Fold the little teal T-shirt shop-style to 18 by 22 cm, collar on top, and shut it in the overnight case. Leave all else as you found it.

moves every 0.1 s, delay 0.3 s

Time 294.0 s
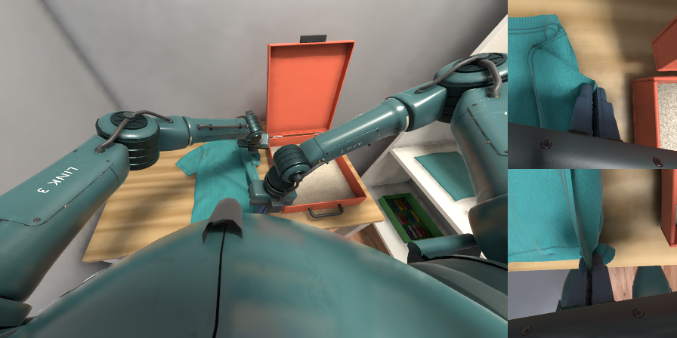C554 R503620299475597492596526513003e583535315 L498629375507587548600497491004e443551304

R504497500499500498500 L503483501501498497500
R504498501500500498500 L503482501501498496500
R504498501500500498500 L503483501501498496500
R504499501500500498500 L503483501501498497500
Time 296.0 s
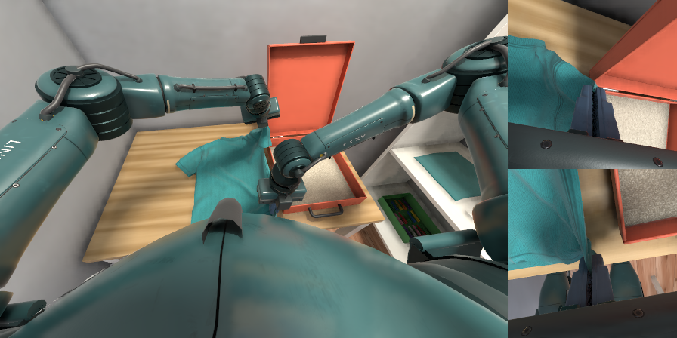C554 R514621300496600493599505513003e582531316 L507600376516582555597475508004e438536305

R502507500 L501511501500499499500
hold
hold
hold
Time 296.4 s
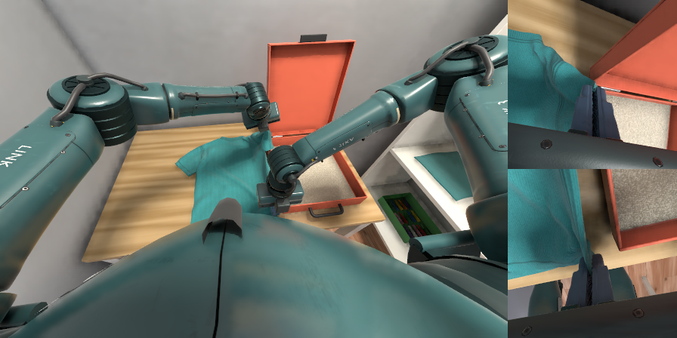C554 R515624300502600495599498513003e577531317 L507605376518582555596473509004e439540305

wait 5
R499500500501500497500 L493501499499498498500
R497500500501500494500 L486501498498497497500
R495500500501500492500 L482502498498497496500
R495500499501500493500 L484503499498497496500
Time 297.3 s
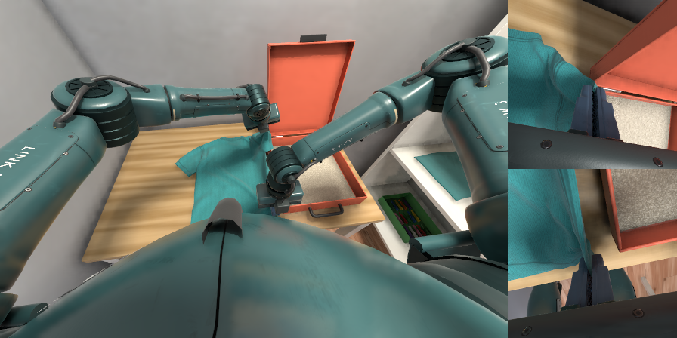C554 R515624300503600495599497513003e576531318 L506605376518582555595472511004e438540305

R496501499502500493500 L484504498498497497500
R496501499502500494500 L484504498498497497500e485499498
R495501499501499494500 L484505499498497497500e485499497
R495500499501500494500 L484507499498497497500
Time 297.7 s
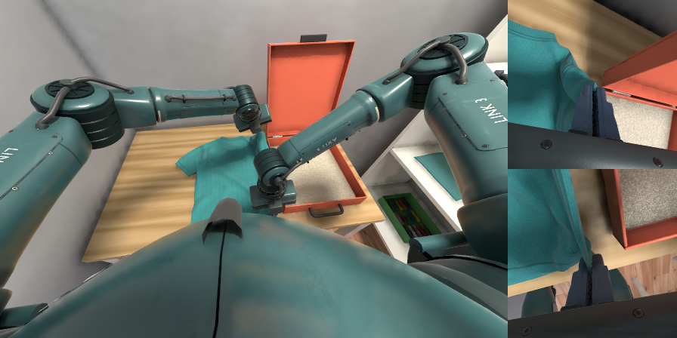C554 R513624300514599497598487513003e567531320 L499606375520583553593468516004e430540304

R495501499501500494500 L485508498498497497500
R495501500502500495500 L485507499498498497500
R495501499502499495500 L486509498498498497500
R495501499501500495500 L485511498498498497500
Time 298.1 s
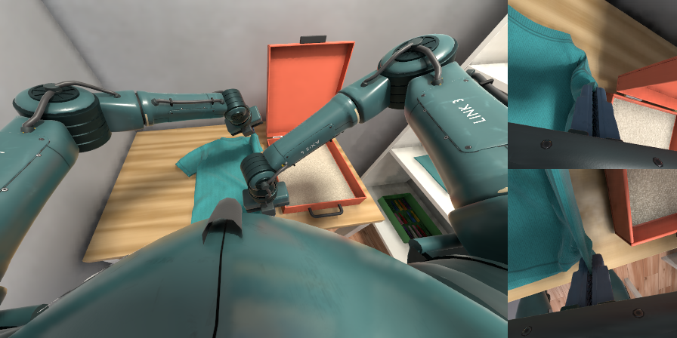C554 R511624300522597499597478513003e559532321 L493609375521583552591464521004e424542303

R494502499501500495500 L486511499498498497500
R494503500502500495500 L486512500498498497500
R494504500502499495500 L487514499498498497500
R495504499501500495500 L487514499498498497500
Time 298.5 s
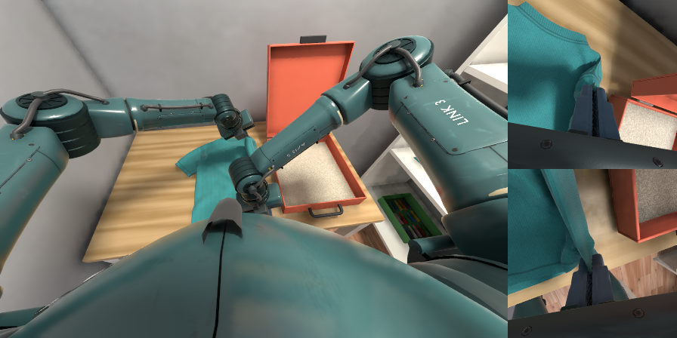C554 R509625299529596501595471512003e552533321 L487613374523583550589461524004e419544302

R494505499501500495500 L487515499498499497500
R493505499501500496500 L487517499498499497500
R493505499502499496500 L488517499498499497500
R493505499502499497500 L489517500498499498500
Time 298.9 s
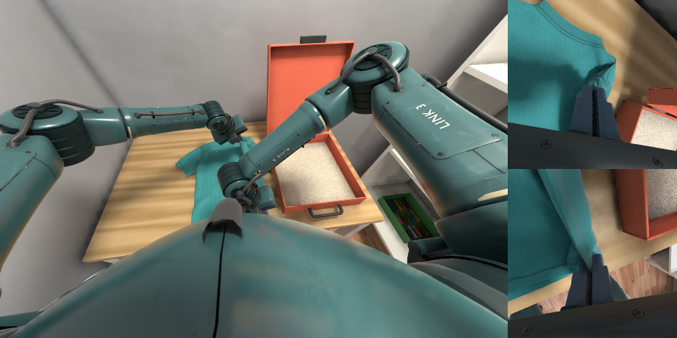C554 R506627299537593504592463512003e545535320 L481620374526584548586457527004e415548300

R496503500501500498500 L493511500
hold
R500500500
hold
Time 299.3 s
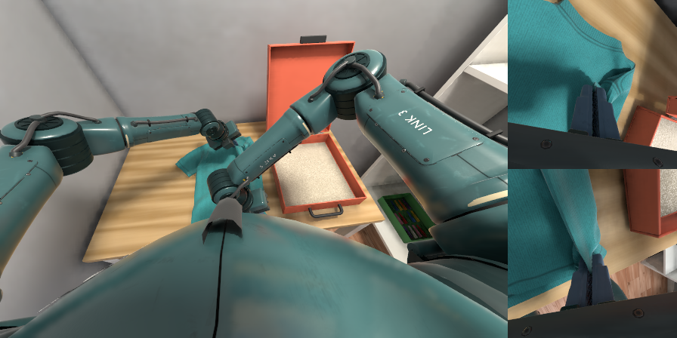C554 R504628299540591505591459511003e539537319 L477626373528584546585456529004e413552298

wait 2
R497501499500500498500 L497502500500499499500
R494503499500500497500 L493505499499499498500
R492504499500500496500 L490507499
R493504500501500496500 L491507499499499498500
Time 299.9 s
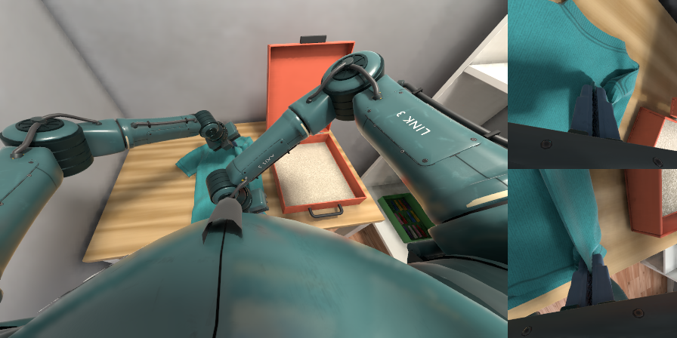C554 R504629299540591505591459512003e538537319 L477626373528584546585456529004e413552298

R493505500501500497500 L492507498
R493505499500500497500 L492507498499499499500
R493505499500500496500 L491507499499499499500
R493504500501500496500 L492506499499499498500
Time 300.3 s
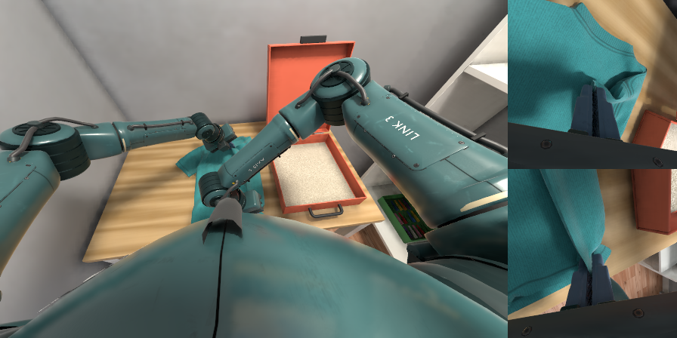C554 R501630298545589506588454511003e533540318 L474628373529584546583454531004e410554297

L495504500
R499501500
L500500500
hold
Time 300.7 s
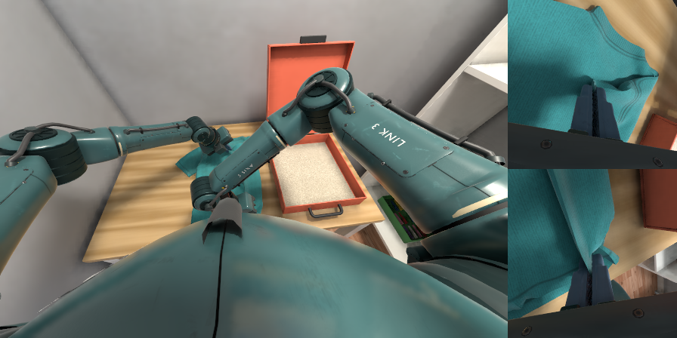C554 R498632298550586506586450511003e528542316 L470631372531584545582453533004e409555296

hold
hold
R502498500500500500517 L503499501500500500519
R505497501 L505498502
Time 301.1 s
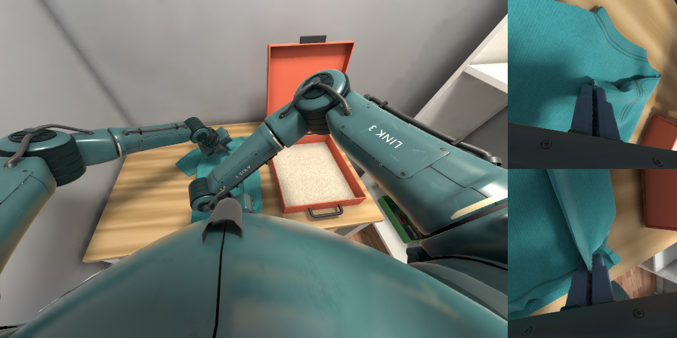C554 R498632298550587506586450511003e528542316 L470631372531584545582453533004e409555296

L504498502
hold
hold
hold
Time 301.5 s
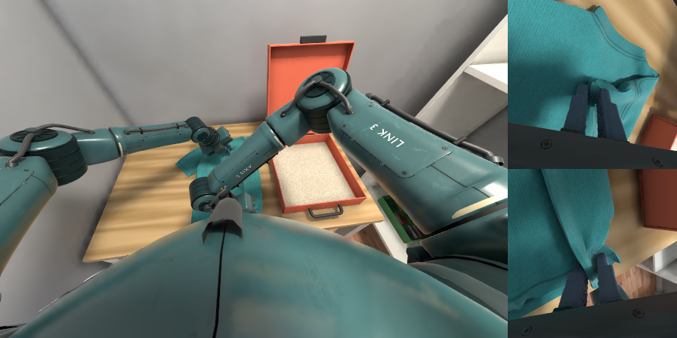C554 R499631298550587507586450511020e529541317 L471630373531584545582453533023e409555296

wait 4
R495499499500500501500 L494500499
R491499497499500502500 L488499499
R488498497499500502500 L485498499
R487497497500500503500 L486497499
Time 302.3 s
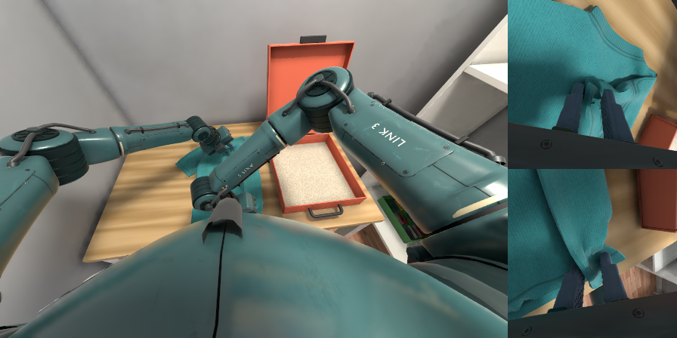C554 R498631298549587507586450511020e529541316 L470630373531584545582453533023e409555296

R488496498500500504500 L487496498
R489495498499499504500 L487495498
R490494498499500505500 L488494498500500501500
R491493497499500506500 L489493498500501502500
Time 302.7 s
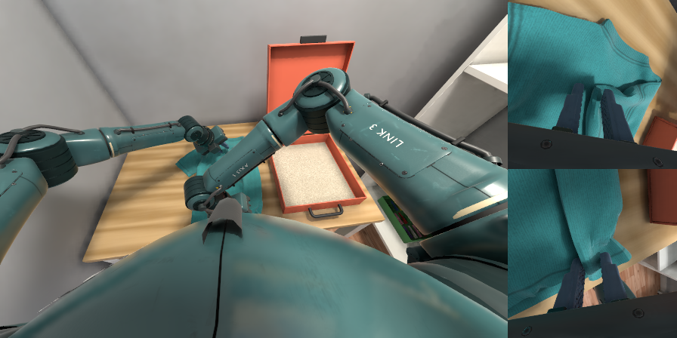C554 R493630297545589506588455511020e527541316 L464629372531584545582453533023e405555294

R492491498500500507500 L490492498500501504500
R491489499499500507500 L490491498500502505500
R491487499499500508500 L491490497500502506500
R491486498499500509500 L491488498500503507500
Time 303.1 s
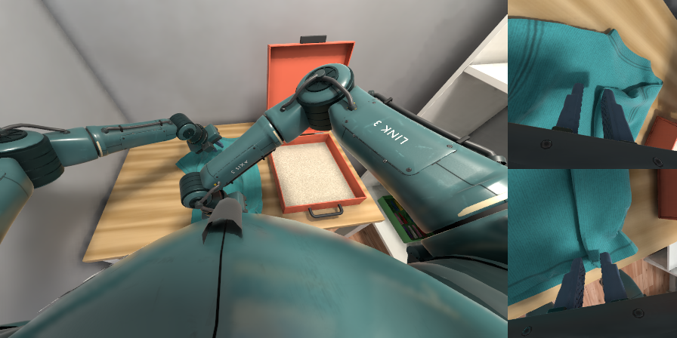C554 R490627296538592505591462512020e529539317 L460626371529585545583455532023e401552292

R492484498499500510500 L492486497500503508500
R493485498498500510500 L493486497500503508500
R496490499499500506500 L496491498500502506500
hold
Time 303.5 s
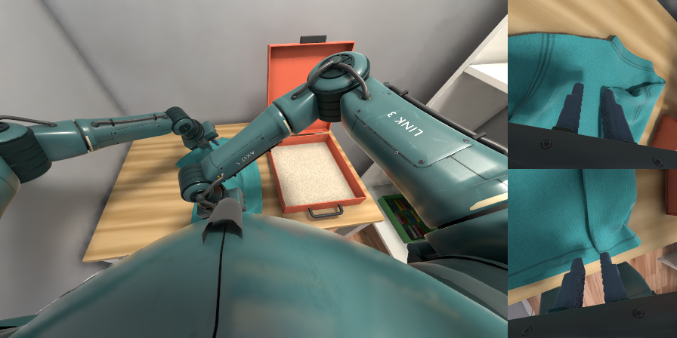C554 R486621295526596504596474513020e534535318 L456621370522587544589463528023e399548292

R499500500500500500500
hold
R498500499500500500520 L499501499499500500520
R489500498500500502500 L489501497495497501500
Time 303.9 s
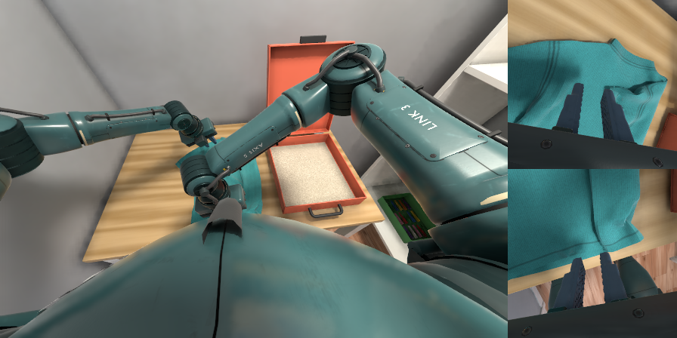C554 R485619295521598503597479513020e536534319 L455619370518588544591468527023e399546293

R478501496499500503500 L478501494491495503500
R473502495499500504500 L473501493489493504500
R472502494499500504500 L473502493489493504500
R474503494500500504500 L474502493490493503500
